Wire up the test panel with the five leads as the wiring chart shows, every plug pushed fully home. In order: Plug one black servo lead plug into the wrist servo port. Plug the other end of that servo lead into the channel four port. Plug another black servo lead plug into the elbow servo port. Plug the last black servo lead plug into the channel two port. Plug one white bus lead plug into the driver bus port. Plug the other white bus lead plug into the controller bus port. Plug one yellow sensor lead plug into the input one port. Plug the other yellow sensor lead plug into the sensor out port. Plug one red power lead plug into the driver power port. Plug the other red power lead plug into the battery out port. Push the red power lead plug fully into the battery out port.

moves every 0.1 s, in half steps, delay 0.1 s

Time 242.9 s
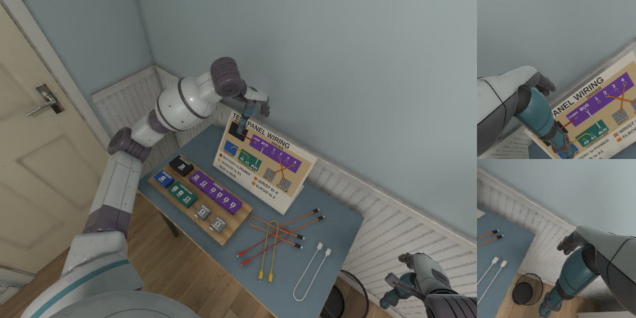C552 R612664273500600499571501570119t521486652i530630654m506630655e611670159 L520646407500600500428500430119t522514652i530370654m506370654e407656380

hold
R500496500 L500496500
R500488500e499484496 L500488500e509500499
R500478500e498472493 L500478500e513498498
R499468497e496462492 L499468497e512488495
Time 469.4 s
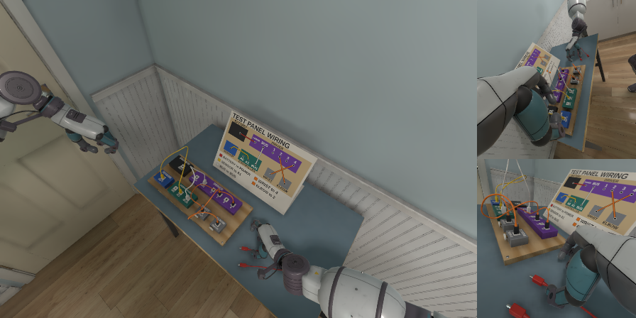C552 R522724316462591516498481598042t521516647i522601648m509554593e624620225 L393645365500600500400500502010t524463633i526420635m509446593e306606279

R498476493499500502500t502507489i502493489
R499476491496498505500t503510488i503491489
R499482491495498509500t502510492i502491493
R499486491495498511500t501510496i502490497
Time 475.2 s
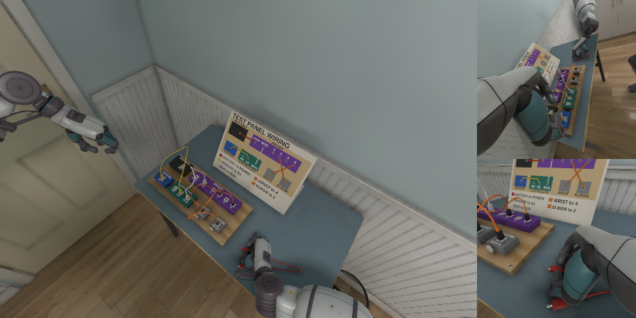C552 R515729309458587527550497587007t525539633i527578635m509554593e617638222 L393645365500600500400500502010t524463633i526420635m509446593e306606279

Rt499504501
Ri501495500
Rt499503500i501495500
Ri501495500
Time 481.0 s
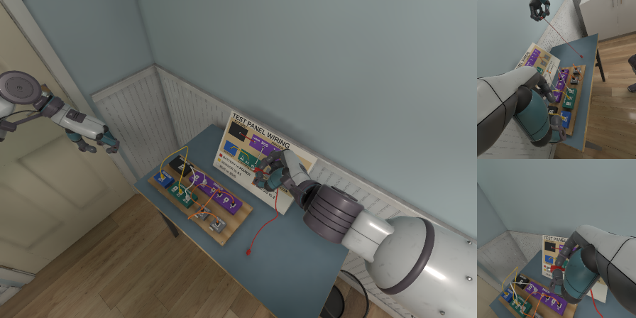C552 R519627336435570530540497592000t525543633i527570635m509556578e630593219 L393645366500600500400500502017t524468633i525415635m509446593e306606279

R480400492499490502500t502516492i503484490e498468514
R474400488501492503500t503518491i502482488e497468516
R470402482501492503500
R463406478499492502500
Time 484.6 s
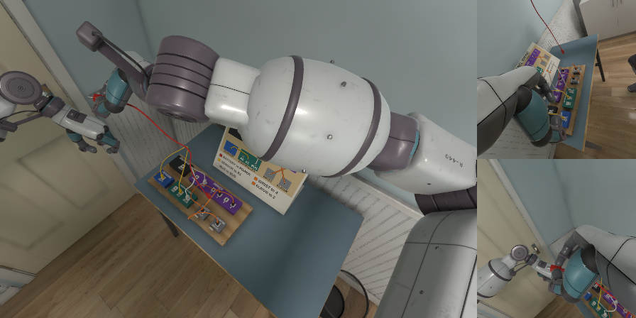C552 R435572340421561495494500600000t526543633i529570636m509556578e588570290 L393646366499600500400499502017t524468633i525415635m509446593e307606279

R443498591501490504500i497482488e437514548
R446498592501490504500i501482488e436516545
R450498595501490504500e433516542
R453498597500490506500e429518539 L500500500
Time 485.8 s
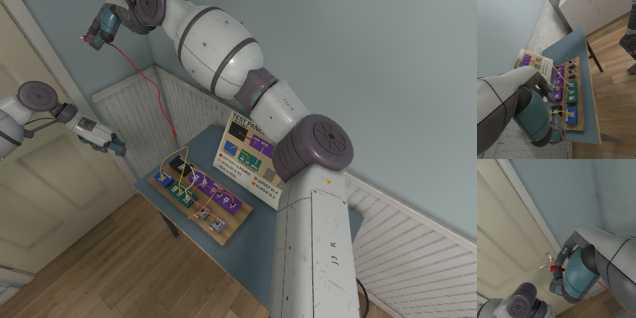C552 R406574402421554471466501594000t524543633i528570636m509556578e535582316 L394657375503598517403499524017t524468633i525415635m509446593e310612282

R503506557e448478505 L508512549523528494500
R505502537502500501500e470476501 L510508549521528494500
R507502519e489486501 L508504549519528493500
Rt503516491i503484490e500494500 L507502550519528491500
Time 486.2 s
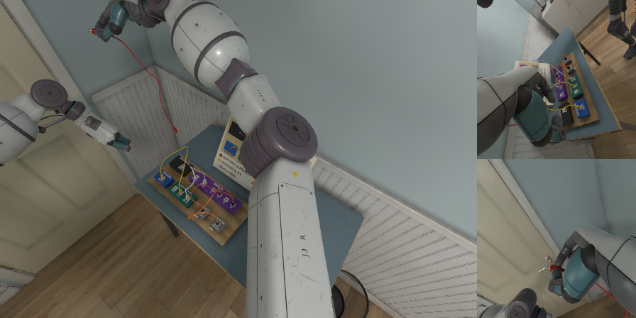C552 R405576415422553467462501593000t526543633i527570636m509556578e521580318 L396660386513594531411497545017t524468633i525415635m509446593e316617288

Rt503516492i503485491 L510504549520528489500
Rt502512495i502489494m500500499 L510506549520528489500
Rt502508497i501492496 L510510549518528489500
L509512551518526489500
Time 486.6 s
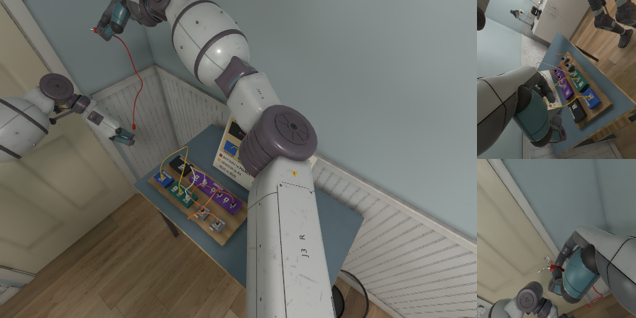C552 R406576416422553468463501593000t526543633i527569636m509556578e521579318 L399660397528587540422497563017t524468633i525415635m509446593e323621295

L512516550518526489500
Rm500500501 L514522544517528486500
L515528540515528486500e548514536
L515534538515526486500e550510536
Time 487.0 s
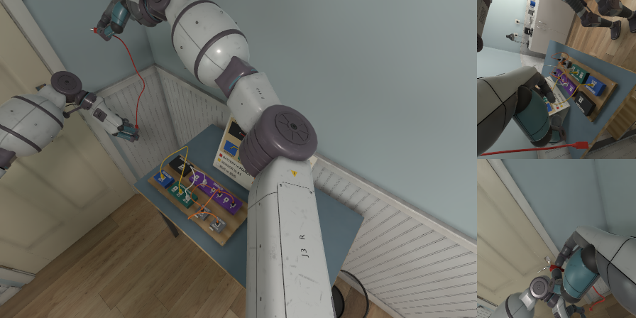C552 R406575416422553468463501593000t526543633i527570636m509556577e521579318 L402664408546578542437495578017t524468633i525415635m509446593e333626303

L519536533513526485500
L523536528513526485500
L524532524511524485500
L525524520508520488500
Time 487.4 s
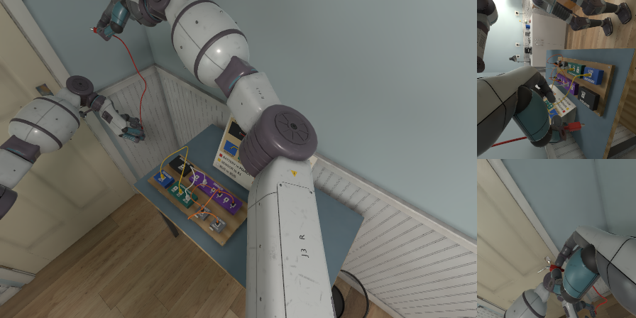C552 R406576416422553468463501593000t527543633i527570636m509556578e521579318 L407671415564567538454493589017t524468633i525415635m509446593e346629311

L524514516506512494500
L524506511503506497500
hold
hold
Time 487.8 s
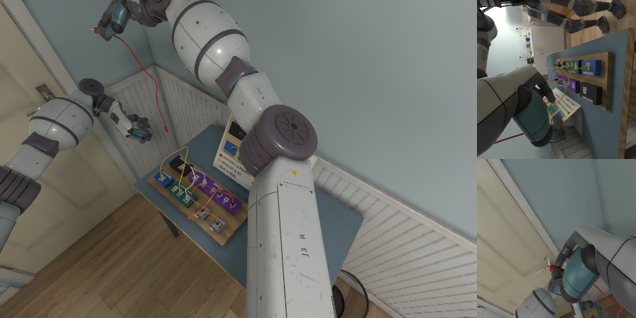C552 R406576416422553468463501593000t527543633i527570636m509556578e521579318 L412674419573560533464493593017t524468633i525415635m509446593e356629318

L498500499
hold
hold
hold
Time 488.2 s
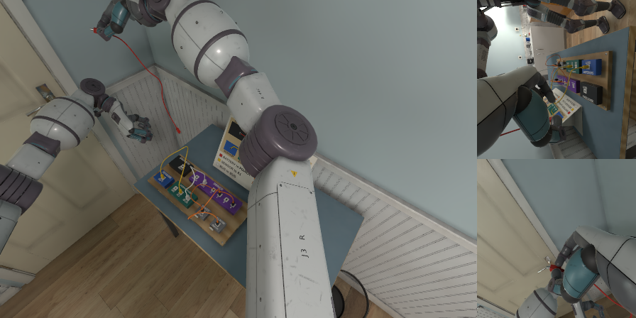C552 R406575416422553468463501593000t527543633i527570636m509556578e521579318 L413674419572560533464492593017t524468633i525415635m509446593e357629318

L503500499
R503498499
hold
hold
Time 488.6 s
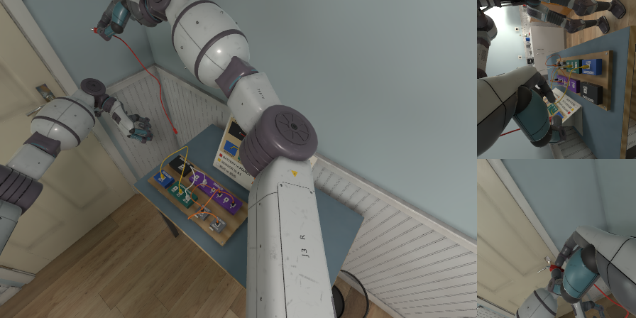C552 R406575416422553468463501593000t527543633i527570636m509556578e521579318 L413674419572560533464492593017t524468633i525415635m509446593e357629318

hold
hold
hold
hold
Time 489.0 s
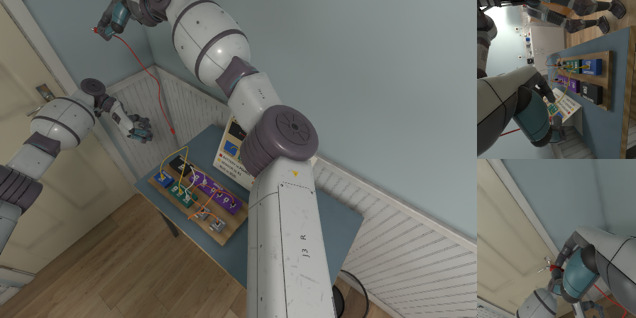C552 R406575416422553468463501593000t527543633i527570636m509556578e521579318 L413674419572560533464492593017t524468633i525415635m509446593e356629318

hold
hold
hold
Rt500508496
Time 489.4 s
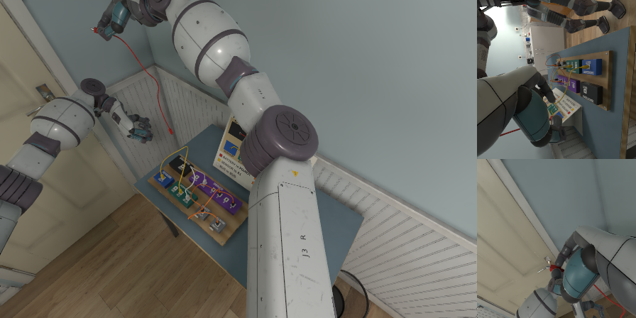C552 R406575416422553468463501593000t527543633i527570636m509556578e521579318 L413674419572560533464492593017t524468633i525415635m509446593e356629318

hold
hold
hold
hold
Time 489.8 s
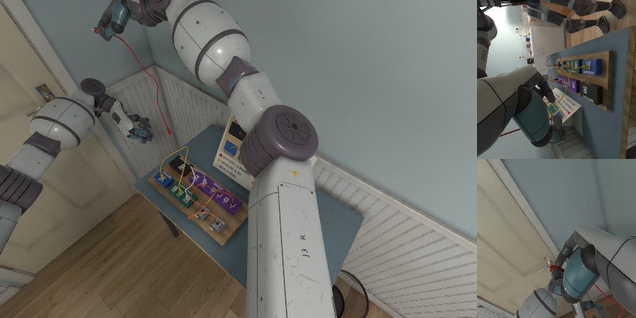C552 R406575416422553468463501593000t526542633i527569636m509556578e521579318 L413674419572560533464492593017t524468633i525415635m509446593e356629318

hold
hold
hold
hold
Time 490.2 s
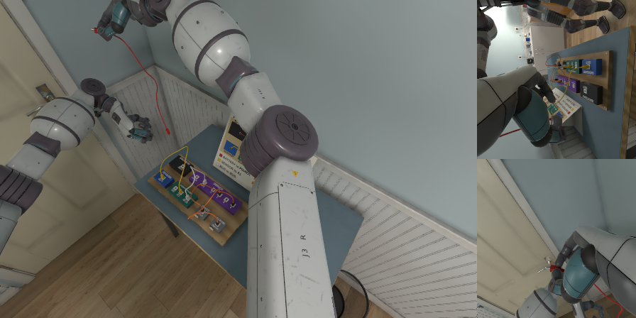C552 R406575416422553468463501593000t526542633i527569636m509556578e521579318 L413674419572560533464492593017t524468633i525415635m509446593e356629318

hold
hold
hold
hold
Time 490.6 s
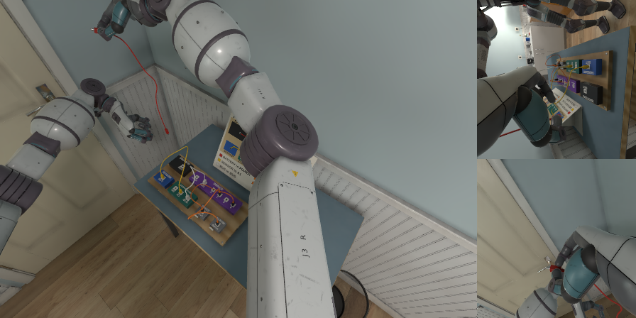C552 R406575416422553468463501593000t526542633i527569636m509556578e521579318 L413674419572560533464492593017t524468633i525415635m509446593e356629318

hold
hold
hold
hold
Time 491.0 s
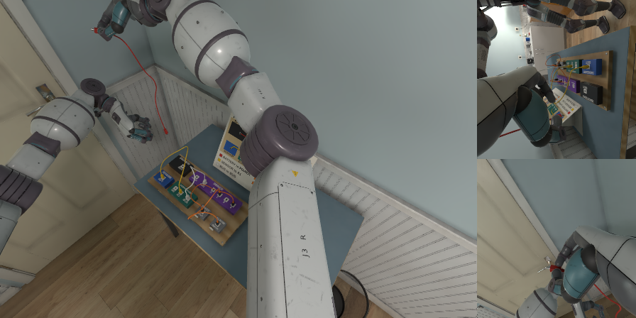C552 R406575416422553468463501593000t526542633i527569636m509556578e521579318 L413674419572560533464492593017t524468633i525415635m509446593e356629318

hold
hold
hold
hold
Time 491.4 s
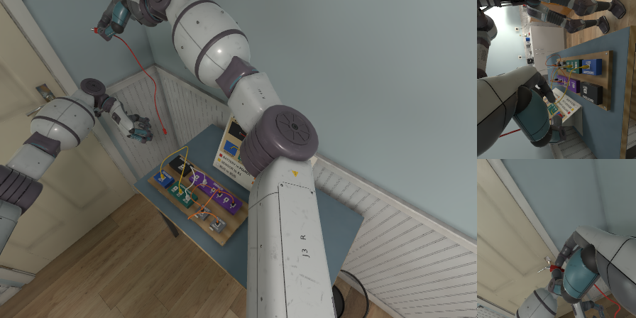C552 R406575416422553468463501593000t526542633i527569636m509556578e521579318 L413674419572560533464492593017t524468633i525415635m509446593e356629318

hold
hold
hold
hold
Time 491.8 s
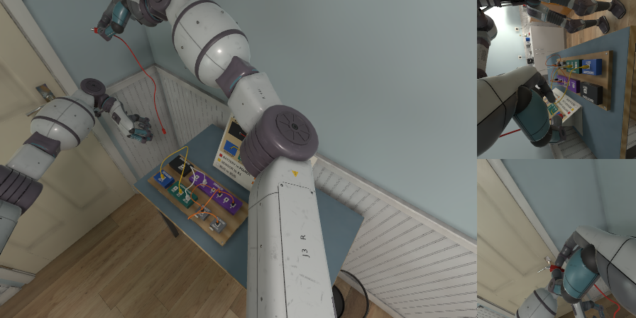C552 R406575416422553468463501593000t526542633i527569636m509556578e521579318 L413674419572560533464492593017t524468633i525415635m509446593e356629318

hold
hold
hold
hold
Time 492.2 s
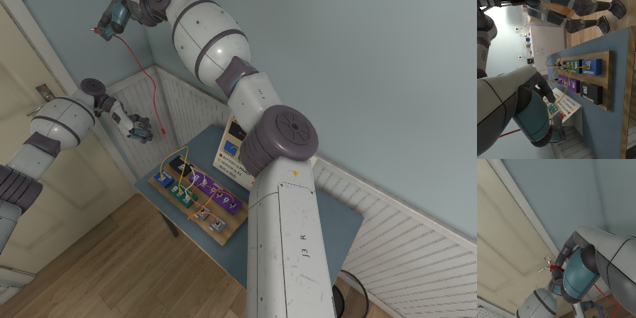C552 R406575416422553468463501593000t526542633i527569636m509556578e521579318 L413674419572560533464492593017t524468633i525415635m509446593e356629318

hold
hold
hold
hold
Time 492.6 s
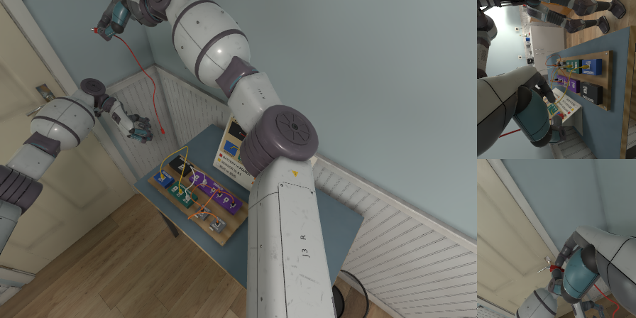C552 R406575416422553468463501593000t526542633i527569636m509556578e521579318 L413674419572560533464492593017t524468633i525415635m509446593e356629318

hold
hold
hold
hold
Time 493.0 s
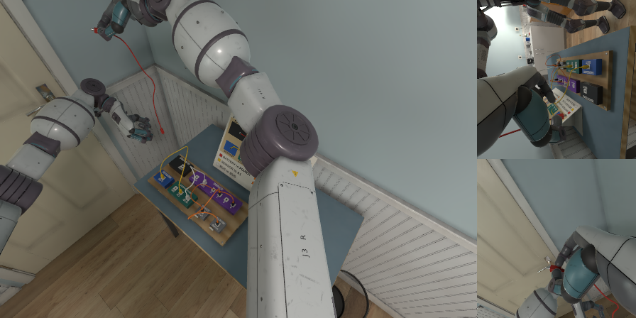C552 R406575416422553468463501593000t526542633i527569636m509556578e521579318 L413674419572560533464492593017t524468633i525415635m509446593e356629318

hold
hold
L510498501500496500500
L522498503500490500500t500497499i500502499m500500499
L529498503498486499500t500499500i500501500m500500501
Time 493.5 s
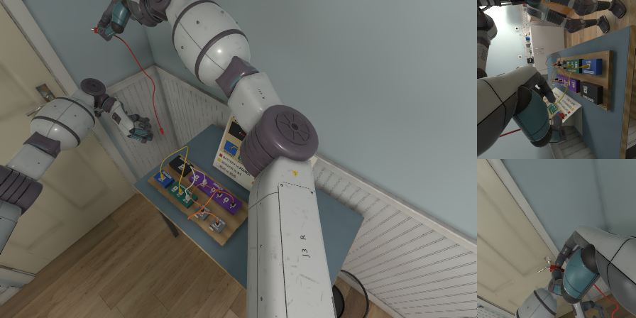C552 R406575416422553468463501593000t526542633i527569636m509556578e521579318 L414674419572560534463492592017t524468633i525415635m509446593e356629317

L529496503499484497500t500497500i500502500m500500498
L530498505499484497500t500501501i500500501m500500501
L529500507499486497500
L526498510501490498500m500500501
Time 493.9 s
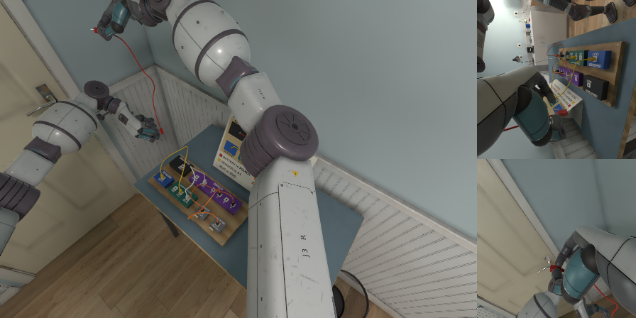C552 R406575416422553468463501593000t526542633i527569636m509556578e521579318 L420673420568561541452494588015t524466633i526417635m509446592e354633314

L522500511501494498500
L513500506e503496505
L503500503
hold
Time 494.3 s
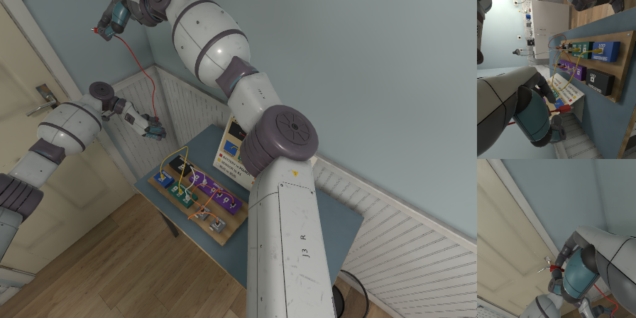C552 R406575416422553468463501593000t526542633i527569636m509556578e521579318 L425673422566560545448495585016t524468633i526416635m509446593e355634315

hold
L501508498503502499500
L501516498504502499500
L499518497504502499500
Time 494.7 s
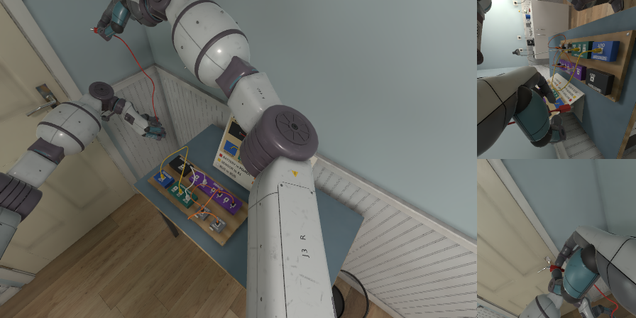C552 R406575416422553468463501593000t526542633i527569636m509556578e521579318 L424674422567559545448494585016t524468633i526416635m509446593e355634315

L498514499
L498508499503500499500
L500504500t500498500i500502500
L499500502t500499500i500501500
